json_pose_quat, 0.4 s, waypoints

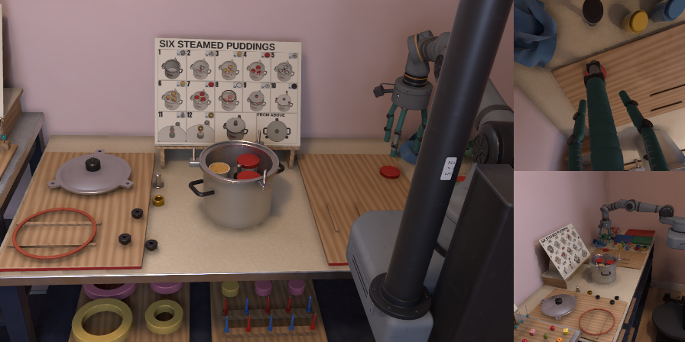R 700 -125 112, 0 0 -100, -91 -40 0, 85. Base. Camera -600 474 864, 83 -12 -54, -10 -99 7
{"arm": {"position": [0.700, -0.125, 0.112], "rotation": [0.001, -0.838, 0.546, 0.002], "gripper": 0.085}, "base": [0.000, 0.000, 0.000]}

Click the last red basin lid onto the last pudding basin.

{"arm": {"position": [0.703, -0.145, 0.060], "rotation": [0.002, -0.837, 0.547, -0.002]}}
